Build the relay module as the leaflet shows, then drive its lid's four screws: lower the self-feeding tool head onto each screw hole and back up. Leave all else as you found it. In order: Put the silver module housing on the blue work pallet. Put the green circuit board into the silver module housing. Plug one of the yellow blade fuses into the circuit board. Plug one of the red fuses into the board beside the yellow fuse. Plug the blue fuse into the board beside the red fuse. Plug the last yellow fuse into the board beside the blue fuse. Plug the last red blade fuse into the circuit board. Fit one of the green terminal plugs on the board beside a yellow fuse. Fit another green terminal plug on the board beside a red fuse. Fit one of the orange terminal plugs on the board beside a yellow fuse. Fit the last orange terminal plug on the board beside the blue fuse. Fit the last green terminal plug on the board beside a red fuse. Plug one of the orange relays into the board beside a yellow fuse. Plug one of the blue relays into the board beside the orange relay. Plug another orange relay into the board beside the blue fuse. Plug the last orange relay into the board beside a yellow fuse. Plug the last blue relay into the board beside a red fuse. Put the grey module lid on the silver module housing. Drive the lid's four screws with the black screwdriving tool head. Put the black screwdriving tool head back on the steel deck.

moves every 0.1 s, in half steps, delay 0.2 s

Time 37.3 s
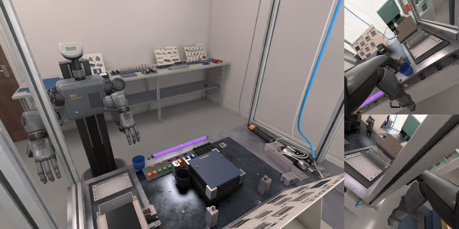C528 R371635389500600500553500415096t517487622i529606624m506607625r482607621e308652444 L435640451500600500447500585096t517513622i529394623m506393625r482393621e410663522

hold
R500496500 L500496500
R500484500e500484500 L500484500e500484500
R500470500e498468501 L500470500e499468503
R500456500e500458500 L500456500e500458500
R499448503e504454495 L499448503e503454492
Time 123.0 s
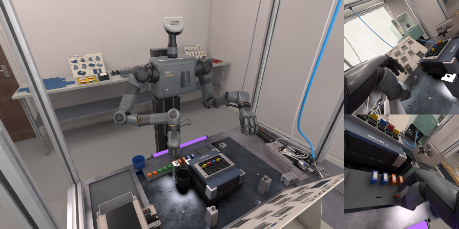C528 R501665439500600500491500400005t517531624i525562625m506544575r487540566e419631492 L594632446498588453501547588055t517489624i527418625m506417625r484416621e569640563

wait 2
Rt500505500i499493500
hold
Rt500505500i499492499
Rt500505500i499493499
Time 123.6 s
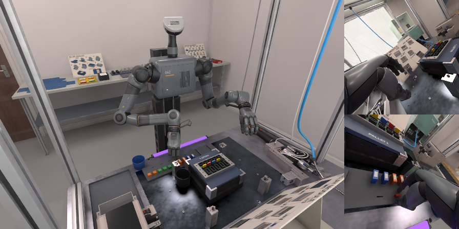C528 R501665439500600500491500400004t517532624i525561626m506544575r487540566e419631492 L594632446498588453501547588055t517489624i527418625m506417625r484416621e569640563

Rt500505500
Rt501503499i500496498
R500496500t501508497i499491496m500500498r500500498
R500486500t502513495i499486494m500500497r500500497
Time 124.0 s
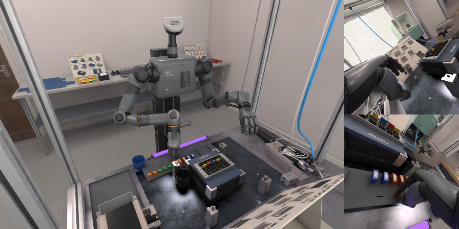C528 R501665439500600500491500400000t516537624i524554626m506544575r487540566e419631492 L594632446498588453501547588055t517489624i527418625m506417625r484416621e569640563

R502466499t502513495i499486494
R504444498t503513495i499486494m500500497r500500497
R518430491502500499500i499486494m500500497r500500497e528502467
R539426480m500500497e554502447
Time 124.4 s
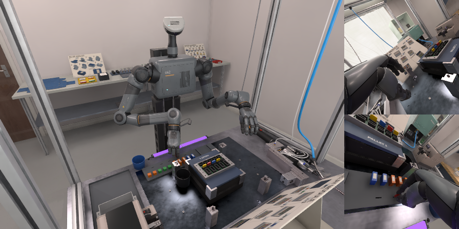C528 R502662439500600500491500400000t516538623i524552625m506544572r487540564e419631491 L594632446498588453501547588055t517489624i527418625m506417625r484416621e569640563

R561434466m500500497r500500497
R576456456
R585470451m500500497r500501497
R587476450
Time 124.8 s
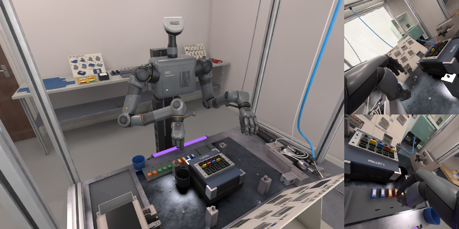C528 R509647435501600500491501400000t515539623i524552625m506544568r487540561e430631482 L594632446498588453501547588055t517489624i527418625m506417625r484416621e569640563

R587478450m500500497r500501498
R589478449
R587480450e578462459
R588480447m500501499r500501499
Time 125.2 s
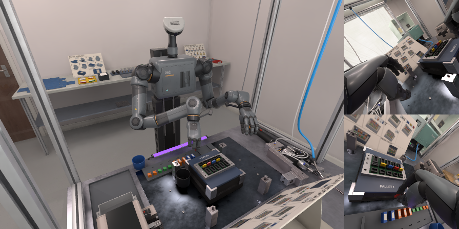C528 R529641424500600501491501400000t515539623i524552625m506544565r487541558e451628471 L594632446498588453501547588055t517489624i527418625m506417625r484416621e569640563

R580484451e566452466
R567494460e548450466
R546504471e528464476
R521514484e510484488
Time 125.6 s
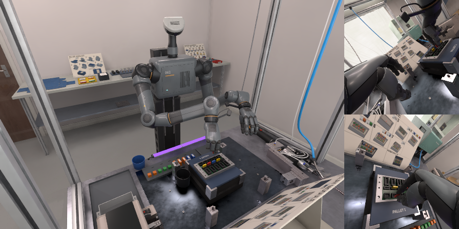C528 R550636412500600501491501400000t515539623i524552625m506545564r486542556e471615460 L594632446498588453501547588055t517489624i527418625m506417625r484416621e569640563

R506516495e497496495
Re495500498
hold
hold
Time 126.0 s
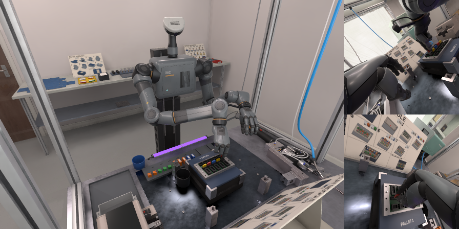C528 R554638409500600501491501400000t515539623i524552625m506545563r486542556e472613459 L594632446498588453501547588055t517489624i527418625m506417625r484416621e569640563

R500506504487504498500t505513496i499486494
R499510507478508496500
R500510504483506498500
R501508502
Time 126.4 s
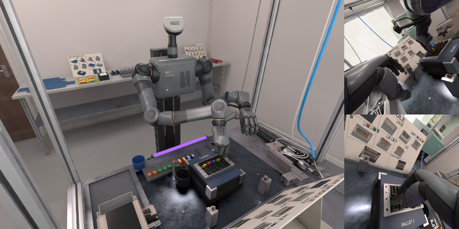C528 R554639409501600497490497401000t515539623i524552625m506545563r486542556e471614459 L594632446498588453501547588055t517489624i527418625m506417625r484416621e569640563

R500506500500502500500
hold
hold
R500512500498498501500
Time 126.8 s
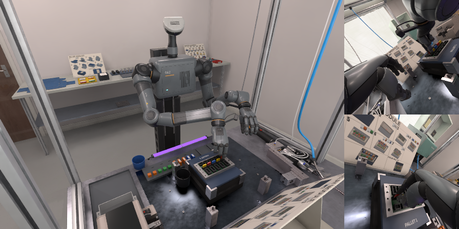C528 R554640409502599489486490401000t516539623i524552625m506545563r486542556e471615460 L594632446498588453501547588055t517489624i527418625m506417625r484416621e569640563

R498520501497496504500
R498524501499498503500
R500526500
R500524500
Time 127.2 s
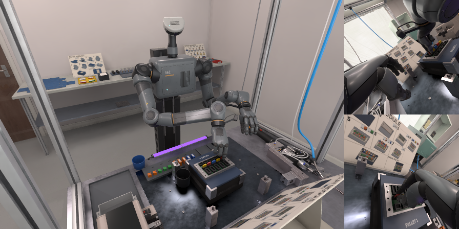C528 R554641409501599488488488402000t516539623i524552625m506545563r486542556e470616460 L594632446498588453501547588055t517489624i527418625m506417625r484416621e569640563

hold
hold
hold
R500514500t503506498i499492497
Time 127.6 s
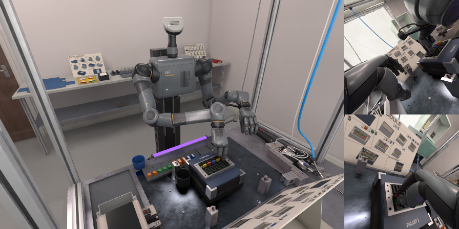C528 R554642410502599487487487402000t516539623i524552625m506545563r486542556e470616461 L594632446498588453501547588055t517489624i527418625m506417625r484416621e569640563

R500510500t500501500i500500501
R499508498t500499500i500501500
R499504498t500498500i500502500
R499500498t501498500
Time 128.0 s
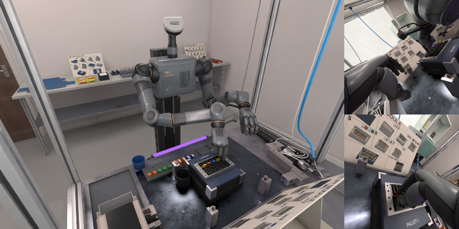C528 R554642410502599487488488402000t515538623i524553626m506545563r486542556e470616461 L594632446498588453501547588055t517489624i527418625m506417625r484416621e569640563

R500492500t501497500i500503500
R500476500t501493500i501509499m500499504r500499504
R496462500t501494500m500498507r500498506e498486488
R472472503501498502500t501497500i501505500m500498507r500498508
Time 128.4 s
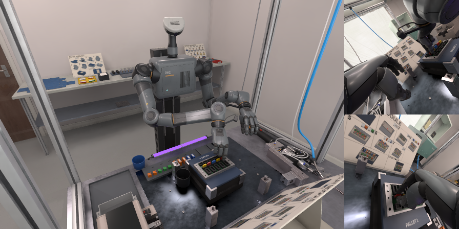C528 R554641409501599488488488401000t516535623i524556625m506545564r486542556e471616460 L594632446498588453501547588055t517489624i527418625m506417625r484416621e569640563

R444492505503494501500m500500506
R420502506504492500500m500501505r500500504
R407502508505492502500
R404500510505492502500
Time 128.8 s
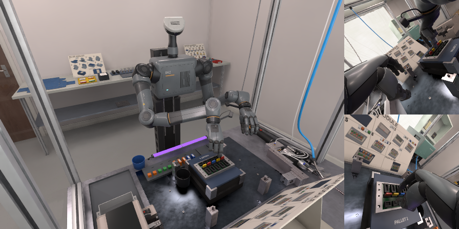C528 R546637410501599489491489401005t517531623i525562625m506543572r487540565e465616459 L595632446498588453501547588055t517489624i527418625m506417625r484416621e569640563

R406500511505492502500r500500501e408510514
R406502511505492502500e408504519
R406502511505492502500e410502527
R406506511505492502500e410500531
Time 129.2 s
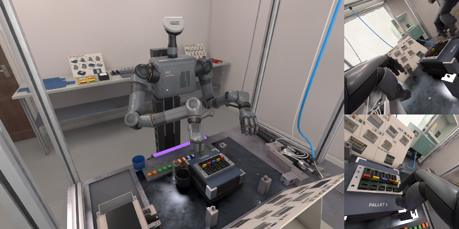C528 R525637412501600493497493400005t517531623i525562625m506544575r487540566e445620462 L594632446498588453501547588055t517489624i527418625m506417625r484416621e569640563

R408510510505492502500
R411518511505492502500
R414528509505492502500
R421544508504494503500
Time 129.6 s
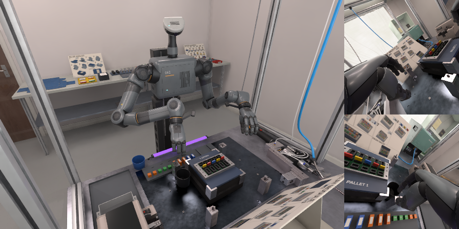C528 R502639415501600497505497400005t517531623i525562625m506544575r487540567e419620472 L594632446498588453501547588055t517489624i527418625m506417625r484416621e569640563

R429558508503494501500
R446566505
R466568504503498501500e468492535
R483558502
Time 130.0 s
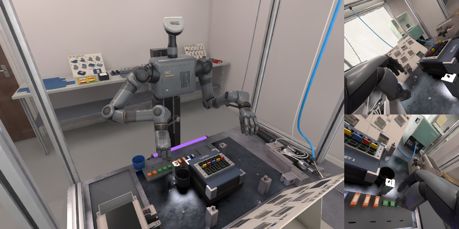C528 R488649417500600499509499400005t517531623i525562625m506544575r487540567e407618481 L594632446498588453501547588055t517489624i527418625m506417625r484416621e569640563

R494542501
R498522501
hold
hold
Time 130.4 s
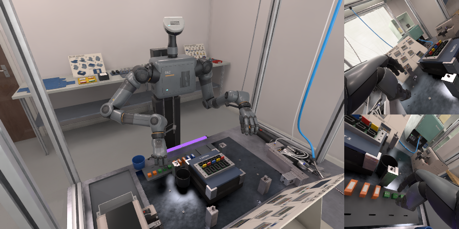C528 R484660417500600501510501400005t517531623i525562625m506544575r487540567e403617487 L594632446498588453501547588055t517489624i527418625m506417625r484416621e569640563

hold
hold
R504510498498498501500t500496500i500504500
R504522495497496499500
R503524496
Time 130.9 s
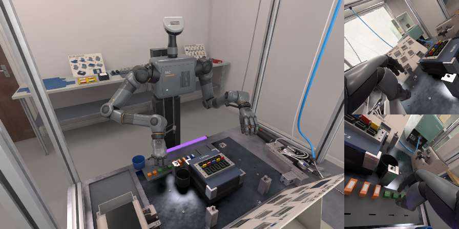C528 R484661417500600500510500400006t517531623i525562625m506544575r487540567e403618487 L594632446498588453501547588055t517489624i527418625m506417625r484416621e569640563

R500518500500498500500i500501500
R500510500
hold
hold
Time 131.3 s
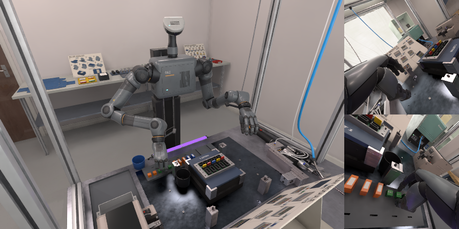C528 R485665416500600499512499401011t516527623i525566625m506544575r487540567e404618488 L594632446498588453501547588055t517489624i527418625m506417625r484416621e569640563

hold
Rt500504501i499495500
hold
Rt500504500i499495500
Rt500506500i499495500
Rt500506500i499495500
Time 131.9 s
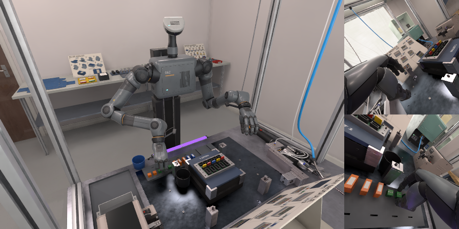C528 R485665416500600499512499401007t516530624i525562625m506544575r487540567e404619488 L594632446498588453501547588055t517489624i527418625m506417625r484416621e569640563

Rt501501500i500498500
Rt501507497i499492497m500500499r500500499
R500500500t502514495i499486494m500500497r500500497
Rt502519493i498482492
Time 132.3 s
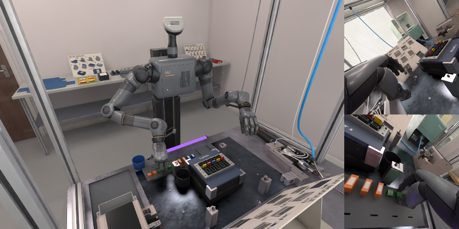C528 R485665416500600499512499401003t516532624i525560626m506544575r487540567e404619488 L594632446498588453501547588055t517489624i527418625m506417625r484416621e569640563

Rt503518494m500500497r500500497
Rt504518494m500500497r500500497
Rm500500497r500500497
R500494500m500500497r500500497
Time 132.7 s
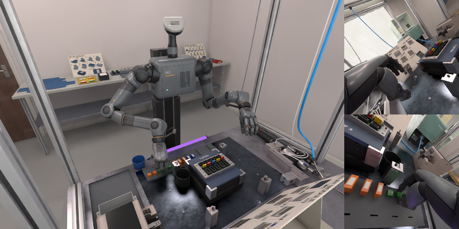C528 R485665416500600499512499401001t515534623i524558625m506544572r487540564e404619488 L594632446498588453501547588055t517489624i527418625m506417625r484416621e569640563

R500484500
R500466500i499482493m500500497r500501497
R503444501
R518428500e508490469
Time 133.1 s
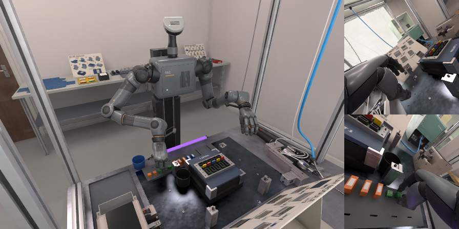C528 R485664416500600499512499401001t515534623i524558625m506544568r487540560e404618487 L594632446498588453501547588055t517489624i527418625m506417625r484416621e569640563

R543424496m500500497r500501498e530498450
R571434492e559510440
R591456493e580516438
R600472493502502499500e592516438
